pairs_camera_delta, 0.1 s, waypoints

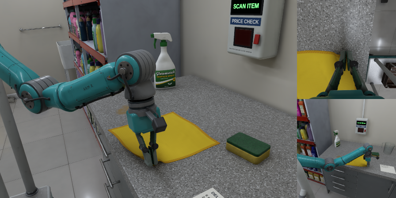R 6 151 583, 15 96 25, -90 24 -37, 2. Camera 1298, -6 -92 -38

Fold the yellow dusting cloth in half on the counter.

position x=+57 y=-61 z=+7 rotation rx=-1.9 ry=+2.2 rz=-6.2 grip=-2
